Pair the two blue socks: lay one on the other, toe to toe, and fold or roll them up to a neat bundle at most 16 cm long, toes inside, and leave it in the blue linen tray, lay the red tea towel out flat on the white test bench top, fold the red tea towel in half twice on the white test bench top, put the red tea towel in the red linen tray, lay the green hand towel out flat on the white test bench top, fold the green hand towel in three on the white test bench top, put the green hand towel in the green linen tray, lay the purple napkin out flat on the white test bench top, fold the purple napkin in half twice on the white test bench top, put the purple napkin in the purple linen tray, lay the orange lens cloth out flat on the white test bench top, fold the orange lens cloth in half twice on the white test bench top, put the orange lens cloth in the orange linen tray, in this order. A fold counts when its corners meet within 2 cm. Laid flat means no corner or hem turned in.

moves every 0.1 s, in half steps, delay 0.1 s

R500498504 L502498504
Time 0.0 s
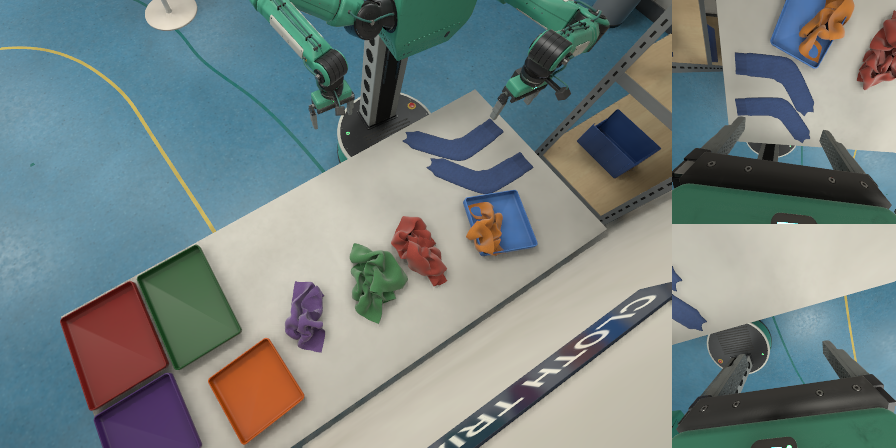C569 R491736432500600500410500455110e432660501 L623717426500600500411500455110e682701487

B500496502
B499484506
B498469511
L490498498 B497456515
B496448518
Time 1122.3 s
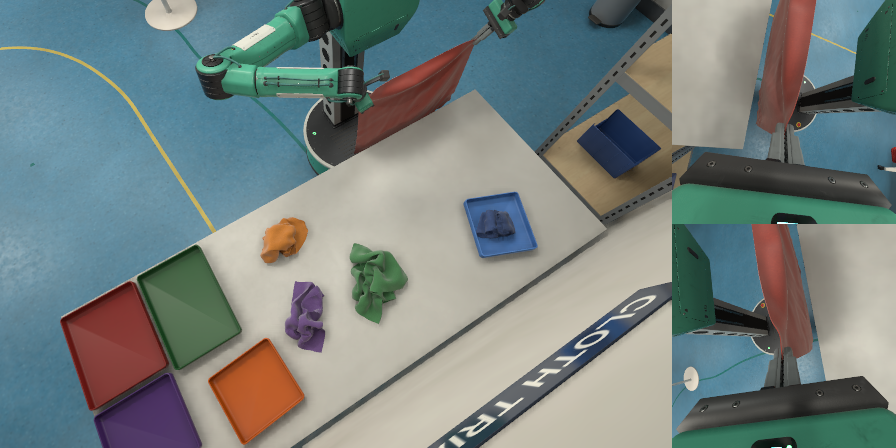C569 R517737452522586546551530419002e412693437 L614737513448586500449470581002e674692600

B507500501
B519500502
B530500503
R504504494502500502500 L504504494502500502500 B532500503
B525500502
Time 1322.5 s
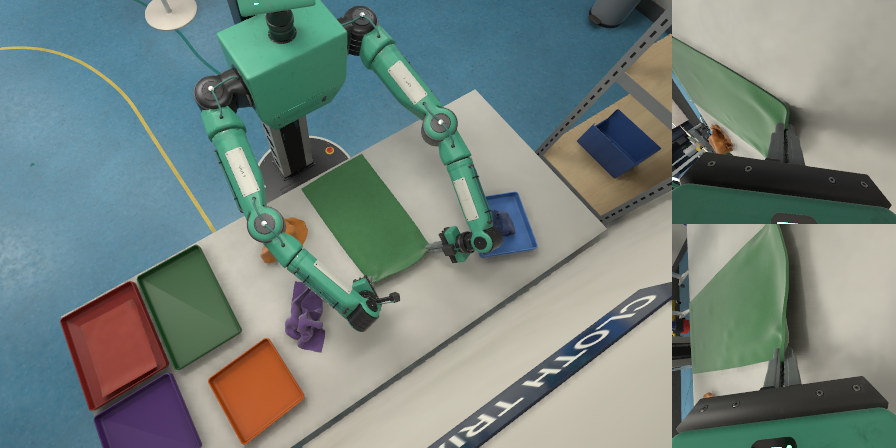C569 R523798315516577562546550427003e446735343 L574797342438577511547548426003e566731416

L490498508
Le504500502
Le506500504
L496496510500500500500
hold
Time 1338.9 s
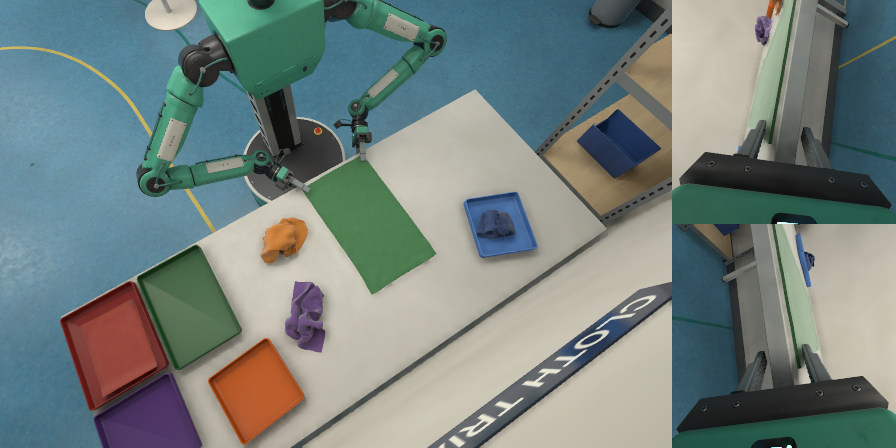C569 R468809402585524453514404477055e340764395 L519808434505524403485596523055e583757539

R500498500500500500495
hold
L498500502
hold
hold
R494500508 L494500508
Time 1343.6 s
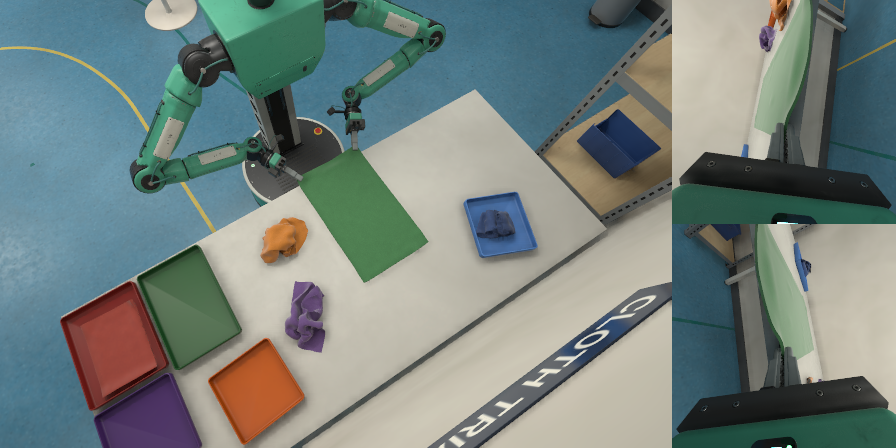C569 R462801412584526453516404475003e336762397 L512801443505525403484596524003e583756544

R510482484520500512500 L512482484520500512500
R512480480526500516500 L514480480526500514500
R512476478528500518500 L514476480528502518500
R514476478528500518500e520454458 L514476478530500518500
R514476478528500518500e524452456 L514476478530500518500
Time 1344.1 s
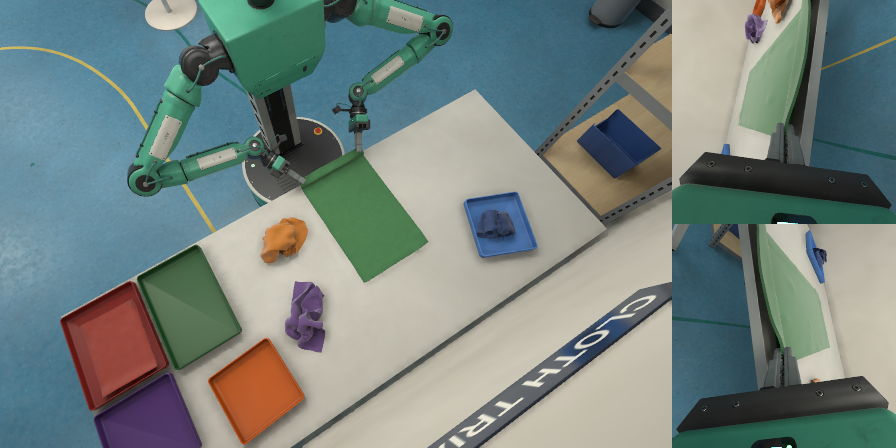C569 R465796406579547461528415455003e339754389 L516796438500546411472585545003e588746540

R514476478530500518500 L514476478530500518500
R514476478530500518500 L514474480528500518500
R514474476528500518500 L512472478528500518500e520438464
R514472476528500518500 L514474478530500518500
R514472478530500518500 L516474478530500518500
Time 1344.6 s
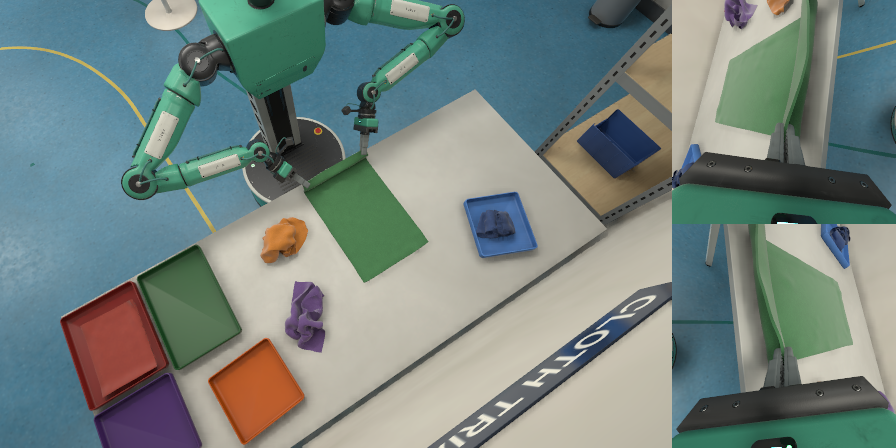C569 R469789399570567476540435436003e345741379 L520789431491567426460565564003e593731532

R514472478530500520500 L514474478530500518500
R514472478530500520500 L514474476530500518500
R514472478530500518500 L514472476530500518500
R514474476528500518500 L514472478530500518500
R516474476528500518500 L512474478528500518500
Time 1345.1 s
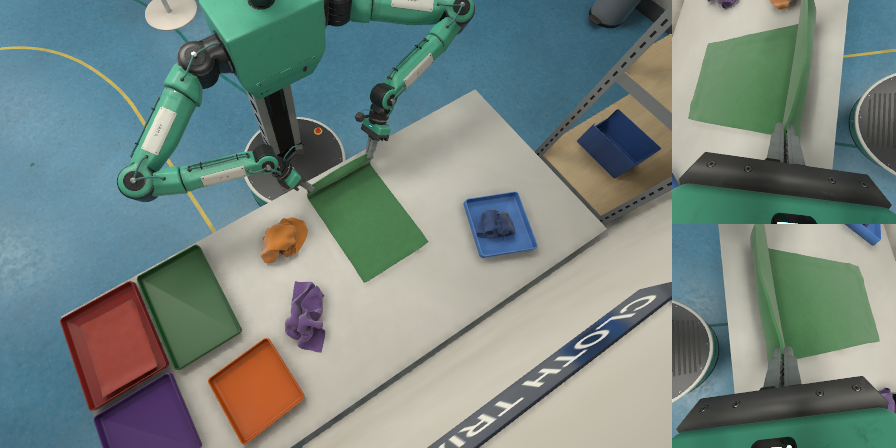C569 R473783393559581494548459423003e351731373 L524783425480581444452541577003e594719525

R516476476530500518500e536466480 L514476474528500518500
R518478472530500518500 L518480472530500518500
R518482470528500518500 L518482470530500518500e496478454
R520484470528500518500 L518484468528500518500e494484452
R520486470528500518500 L520486468528500518500
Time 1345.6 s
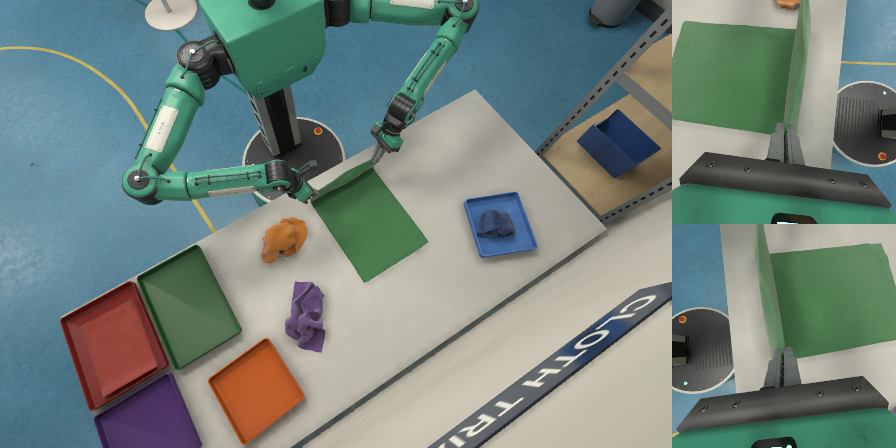C569 R479777384543588518553492415003e362722367 L529777416464588469447509585003e593709513

R520488468530500518500 L520488470528500518500
R522490466528500516500 L520490470528500518500
R522494466526500516500 L520496468526500516500
R520502468522500514500 L518502466524500514500
R520508470520500512500 L518508466522500512500
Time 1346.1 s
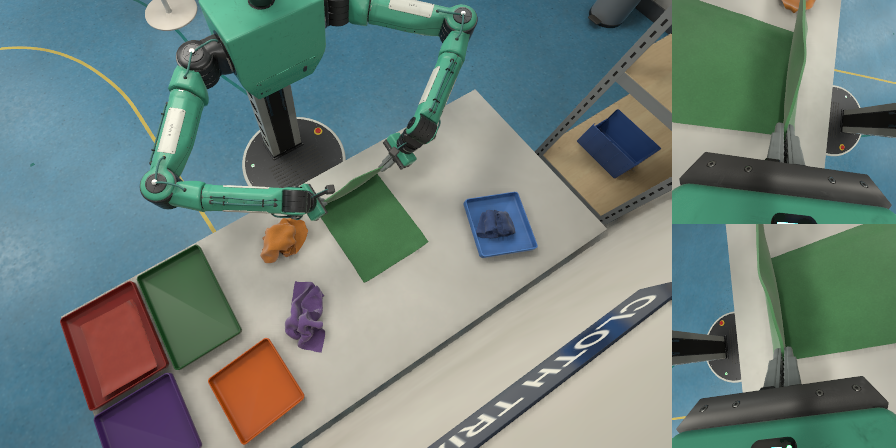C569 R485775375530586540552521417003e376723365 L535776407450586491449480583003e590712500

R522512468518500512500 L520514466520500512500e480516446
R522516468518500512500 L522518468518498512500e478516444
R522518466518500512500 L522518468516498510500
R520520468516500510500 L520522470516500510500
R520524472514500510500 L518524470516500508500
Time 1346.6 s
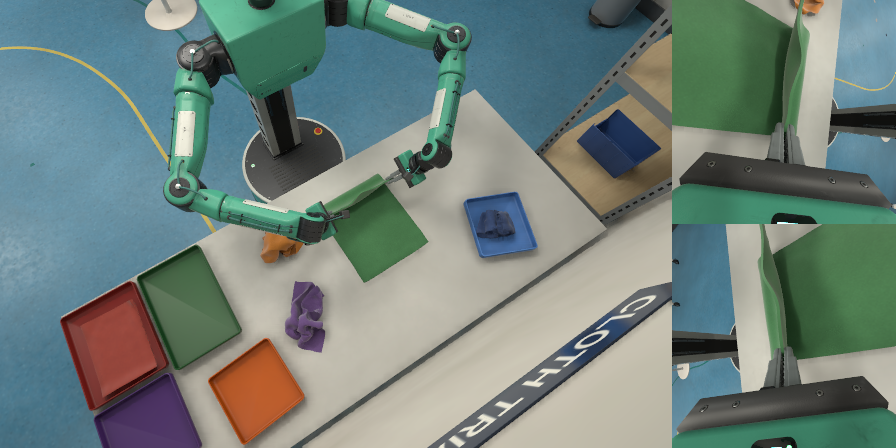C569 R491780365521581555549540422003e390727365 L541781398441581505452461578003e585716486

R518530474510500508500 L516528472512500506500
R516534474506500504500e552512506 L514532474506500504500
R514536476504502502500 L516536476504500502500
R514536478504502504500 L516538478504500502500
R512538480 L514540480504500502500
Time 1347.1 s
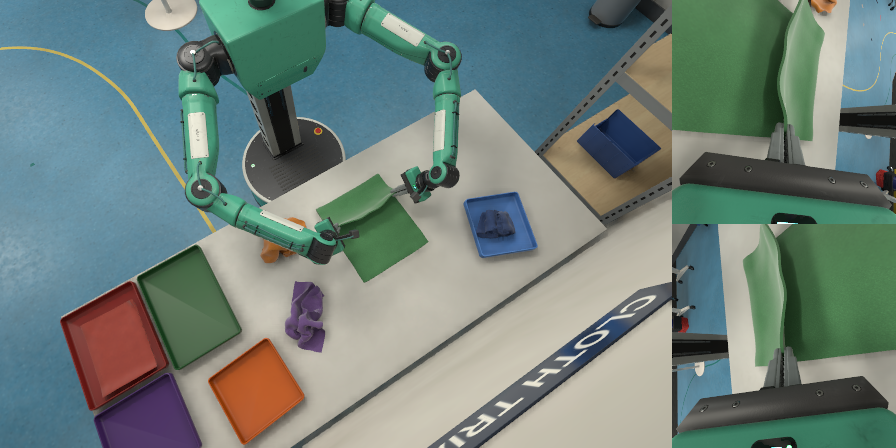C569 R496790358518578560547547425003e403731366 L546790391438578510454453575003e578724476

R512540482502500502500 L512540484e470524462
R506534488 L506534490502500500500
R502524494 L502524494
R500512498 L500512500
hold
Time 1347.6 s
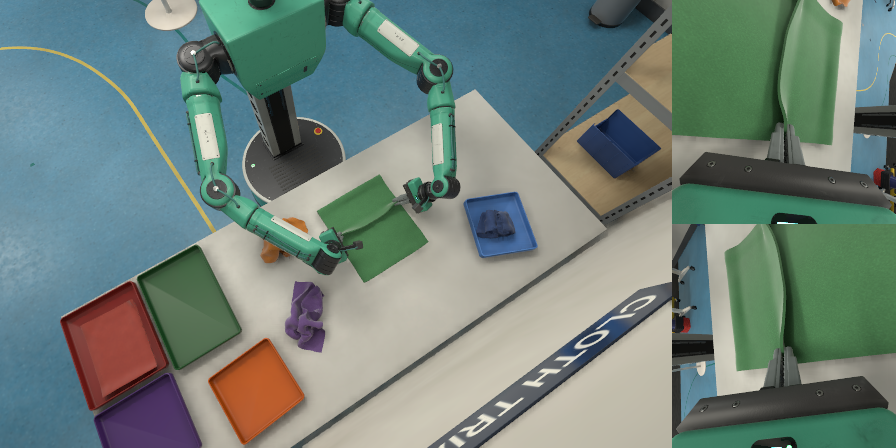C569 R498798355517577561546548426003e409735368 L547798388437577512454451574003e574728471

hold
hold
R498498500500500500514 L502498502500500500514
R498498498498500500519 L504498500498500498519
R496496496496500498500 L504496500496500498500
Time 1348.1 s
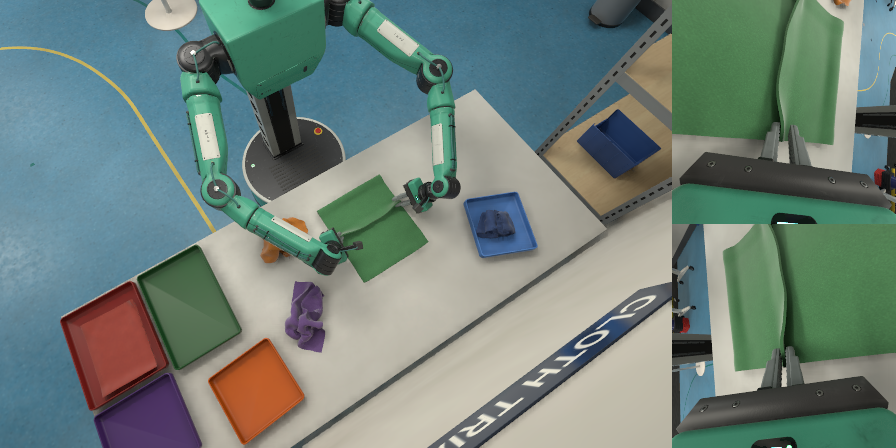C569 R498798355518577561546548426018e409735368 L548798387438577511454452574022e573728471

R496492494492500496504 L506492500492500496504
R494488488490500494500 L512488500490500494500
R494482484488500492500 L518484498488500492500
R494476482488500492500 L522478498488500492500
R496468482486500490504 L520468496486500492504
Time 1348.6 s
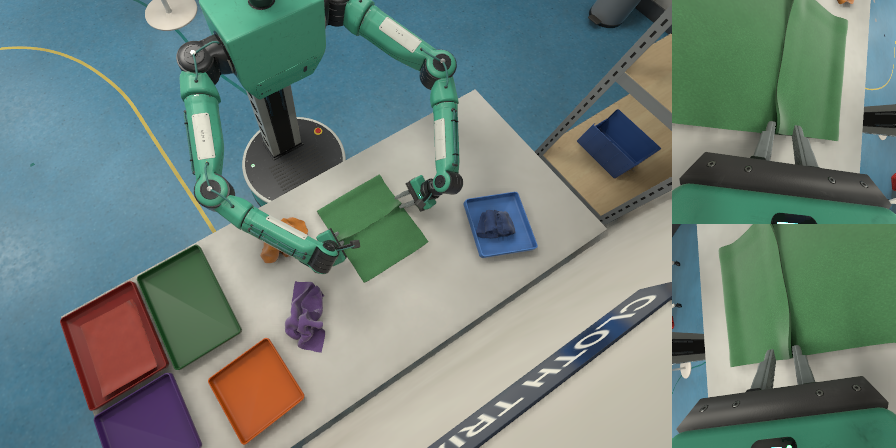C569 R497795351521581554548539422026e405734367 L551796387442581505452461578026e576726474

R498456490486500490500 L512456498486500490500e516470520
R498450498486500492505 L500450500486500490505e518466522
R498464506486498496500e486474492 L496466502490500490500e510474512
R500486506488498502510 L494486504496502490510
R502496508486498506500 L492494500500502486500
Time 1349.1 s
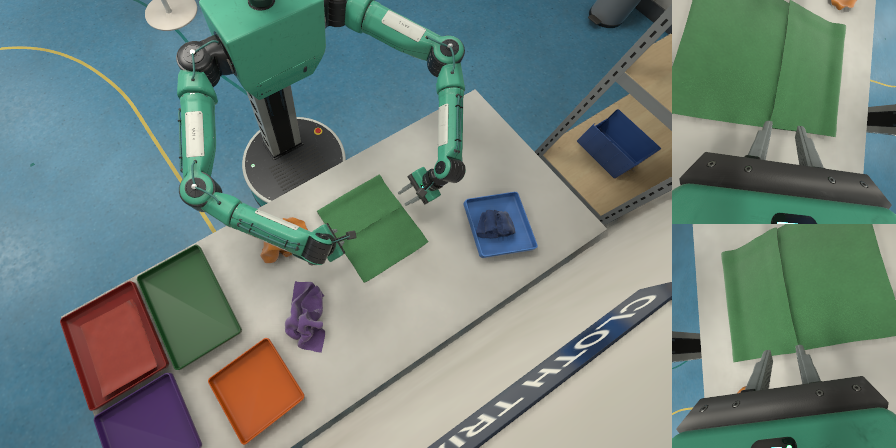C569 R496786350525587543551525418045e398726365 L553786386450587496449475582045e581717480

R504500510482498508510 L490498500500502480510
R502496512480496510500 L486494500500504478500
R502496512480496510510 L486494502500504478510
R502496512480496508500 L488496500500504478500
R502500512482496508510 L488498500500504478510
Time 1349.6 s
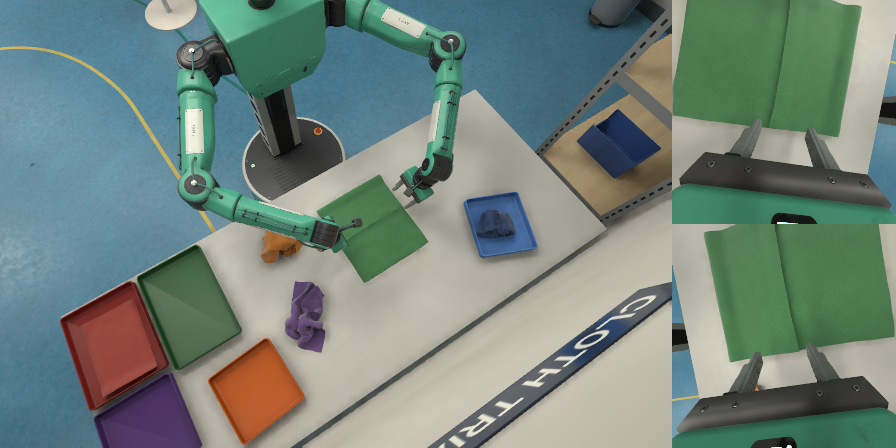C569 R497786352518594529552516416065e399722364 L551786386466594497447483583065e580713478

R504502512480496510500 L486500500500504478500
R506506514480498510510 L486506500500502478510
R508510516480500510500 L484512500500500478500
R508516518480500510510 L482516500500500478510e480482472
R510520518480498510500e536490504 L480520500500502478500
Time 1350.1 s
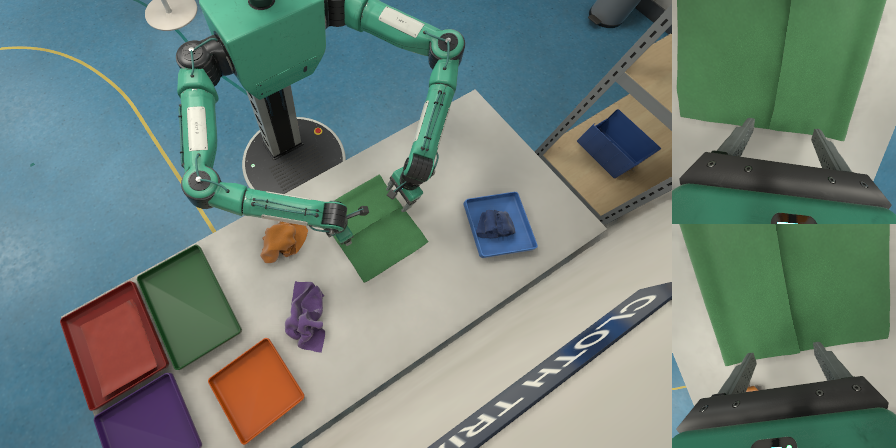C569 R499789356508599510552504415095e404718364 L546789385487599498447495584095e577706472

R510520516482498510505 L482520500500502478505
R508514514484500508500 L484516500500500482500
R504510512488500504500 L488508500500500488500
R502504506494500502500 L494502500500500494500
hold
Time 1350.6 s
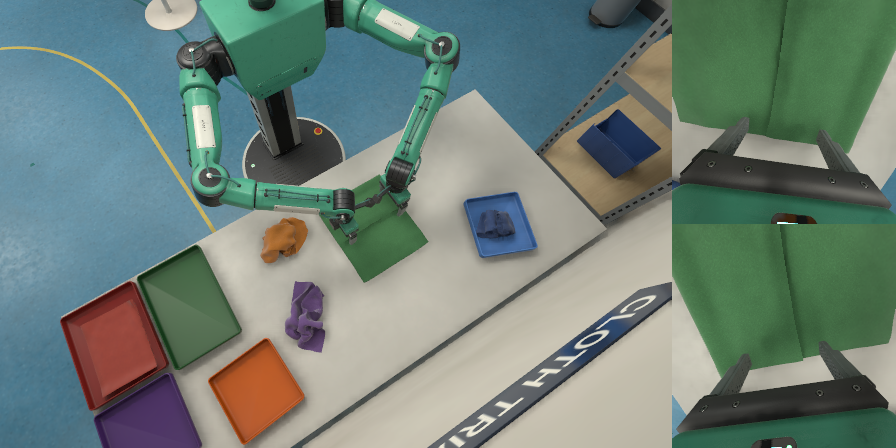C569 R501793358502600498553497415100e409716365 L543793385501600498447502585100e573704468

hold
L498498502
L498500502
R498504502 L498504502
R498510502502500502500 L498510502
R498518502 L498518504502500500500
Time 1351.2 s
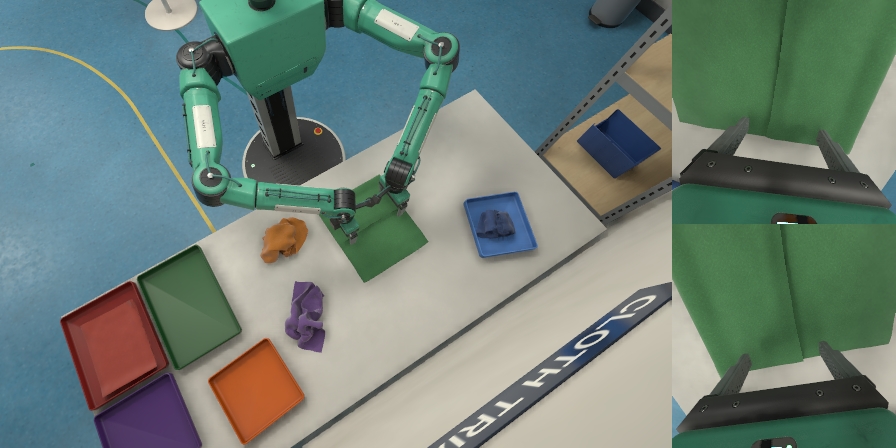C569 R501793359502600498553497415100e410717365 L543794385501600498447502585100e573705467

R498522502502500502500 L500524504504500502500
R498524500504500502500 L500526504504500502500
R500522500504500502500 L498526504504500502500
R500518502 L498520502
R498512504502500500500 L498514502502500502500e492510490
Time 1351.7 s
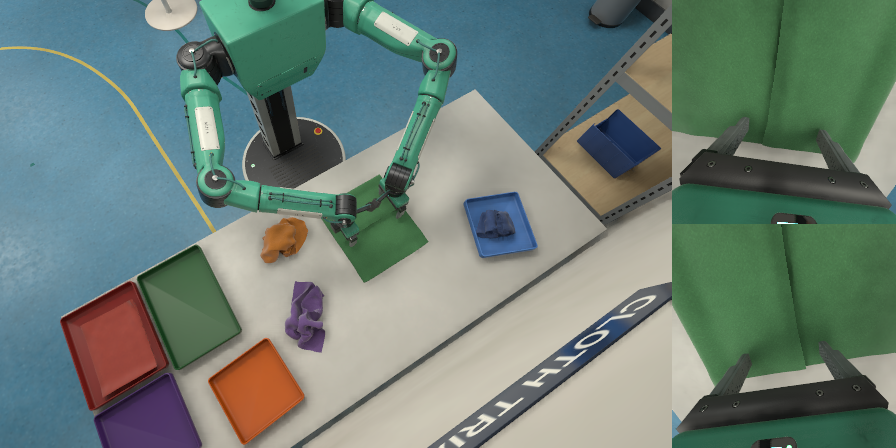C569 R501800358499600501553501415100e412721366 L543800385499600501447498585100e572710466

R498504502
L498500502
hold
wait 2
R500500502 L500500502
R500502502 L500502502
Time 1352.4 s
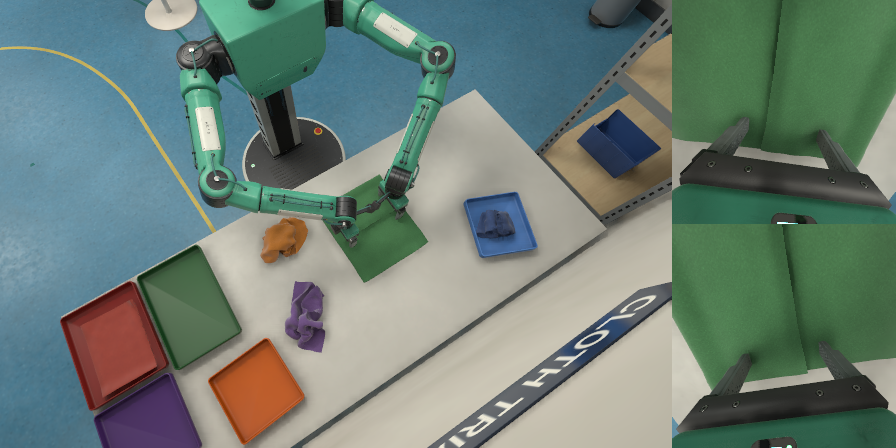C569 R501801358499600502553502415100e412721366 L543802385499600502447497585100e572710465

R498504502
R498504502
hold
L500502502
R498504502
L498502502
R496502506 L496502506
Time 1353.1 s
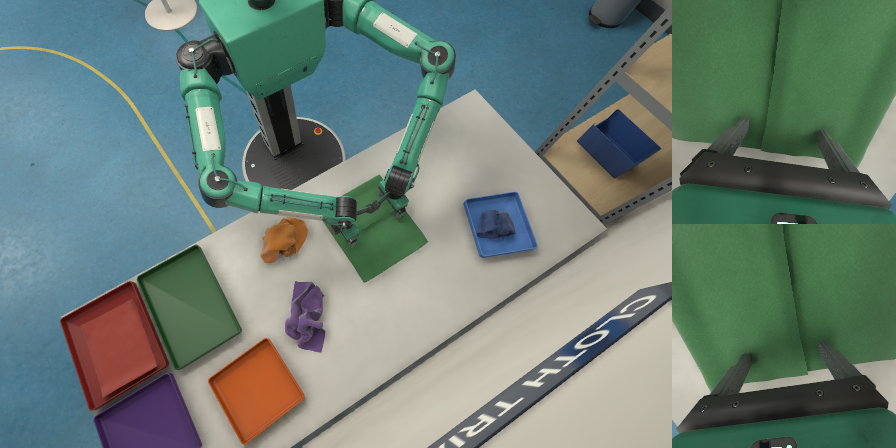C569 R501802359499600502553502415100e412722366 L543802385499600502447498585100e571710465

R492502512 L492502512
R488502520 L488502520
R484502524 L486502526
R482504526 L486502528
R482502528 L484502526
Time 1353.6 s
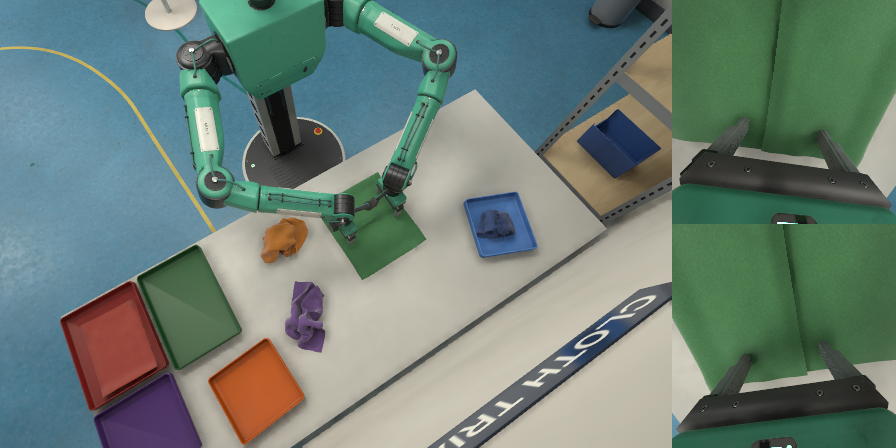C569 R499802362499600502553502415100e410722366 L541802388499600502447498585100e573709467

R482502528 L484502526
R482504526 L484502528
R482504526 L484502528
R482502528 L482502528
R482502528 L482502528
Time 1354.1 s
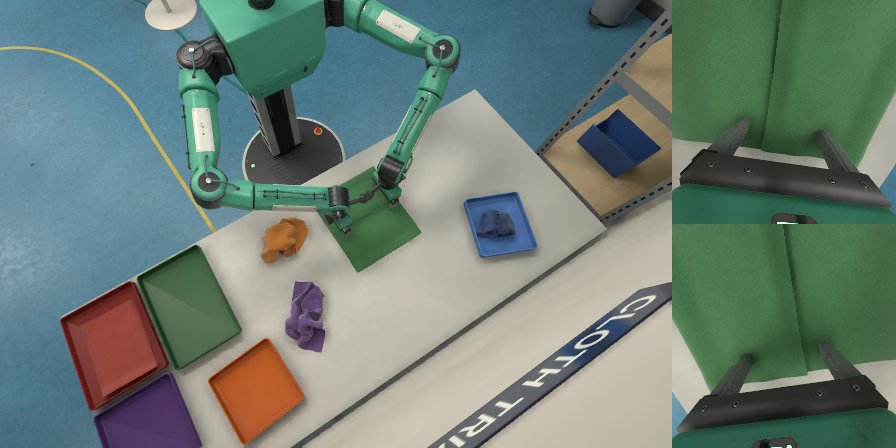C569 R495802368500600502553502415100e406722365 L537802395499600502447498585100e575708470

R484504528 L484502528
R484504528 L486504526
R482502528 L484502526
R482502526 L484502528
R482504526 L484502528
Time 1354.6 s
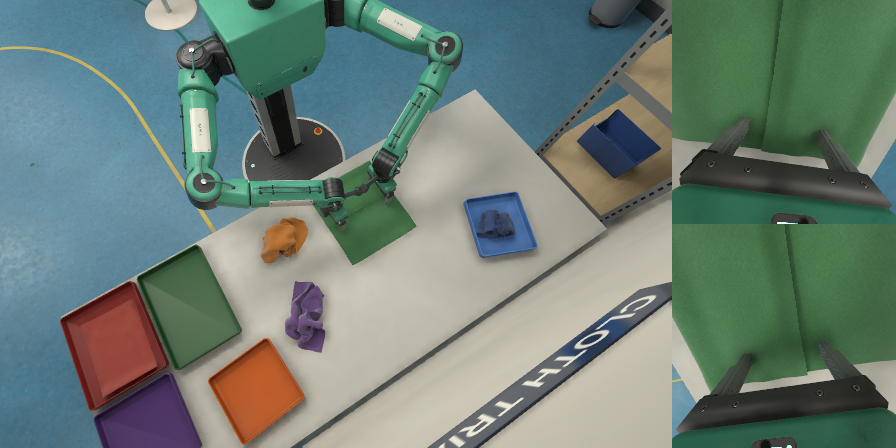C569 R491802375499600502553502415100e402722364 L533802402499600502447498585100e577708473

R482504528 L484502528
R482502528 L484502528
R482502528 L484502528
R482504528 L484502528
R482504526 L484502526
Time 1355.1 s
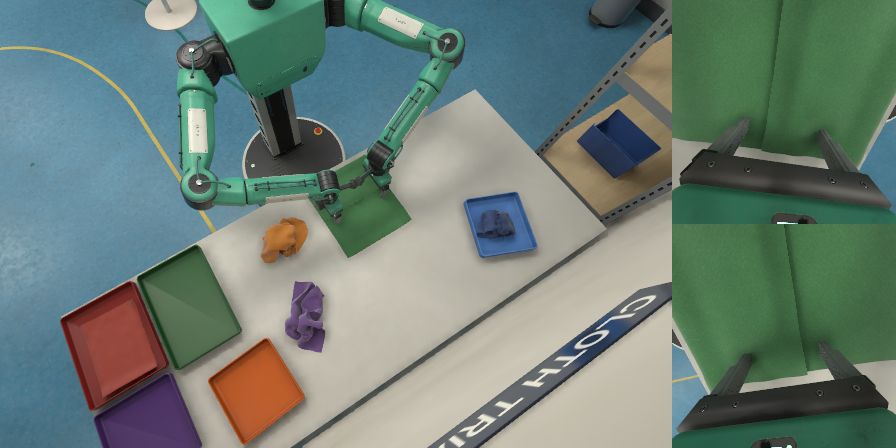C569 R487802381499600502553502415100e399722364 L529802407499600502447498585100e579707475

R482502526 L484502526
R482502528 L484502526
R482504528 L484502528
R484504528 L484502528
R484502526 L484502526
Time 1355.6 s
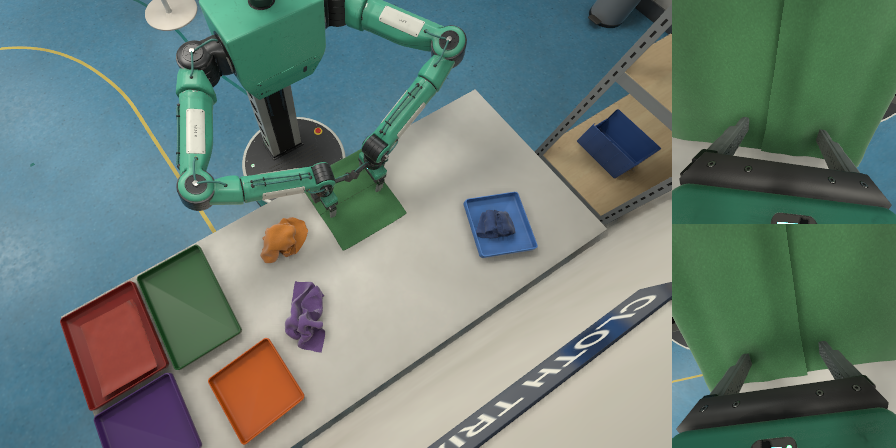C569 R483802388499600502553502415100e396723364 L525802414499600502447498585100e580707478

R486502522 L486502522
R488502516 L490502518
R492504510 L494502510
hold
hold
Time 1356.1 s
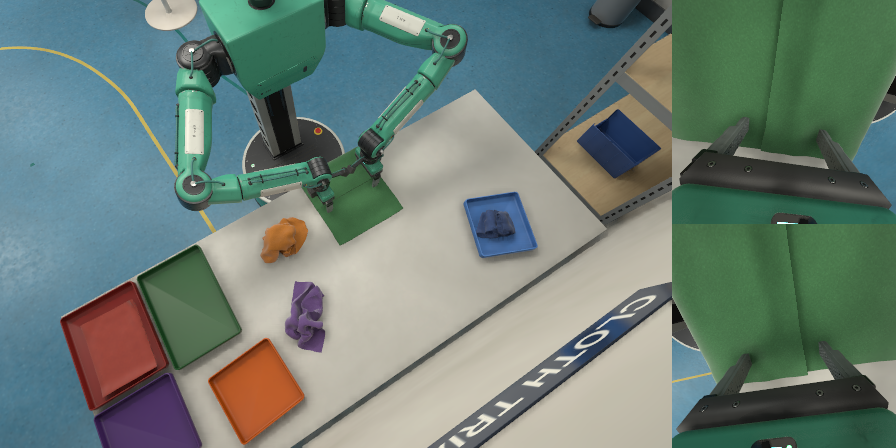C569 R481802392499600502553502415100e395723364 L523802418499600502447498585100e581707478

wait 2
R496490504500500500497 L500490506500500500497
R490476506500500500490 L500476512500500500490
R482464510500500496500 L500464522496500502490
R472460516502500490491 L498460534492500508491
R460466524506500484500 L496466548488500512500
